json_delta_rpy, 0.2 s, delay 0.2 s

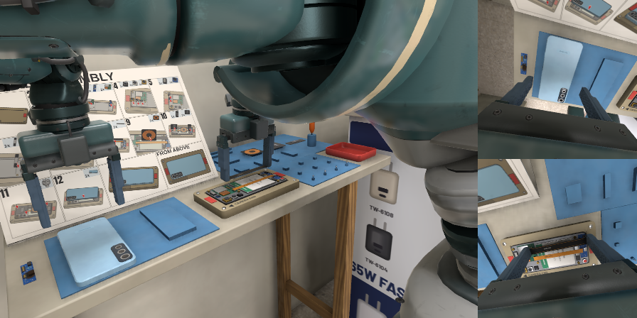R 384 14 43, 10 1 -100, 3 -100 0, 109. L 362 341 74, 0 0 -100, 1 -100 0, 92. Base. Camera -116 395 271, 77 -56 -31, -60 -80 -6

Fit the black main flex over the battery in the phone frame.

{"right": {"position": {"x": -1.9, "y": 1.2, "z": -2.0}, "grip": 0.95}}
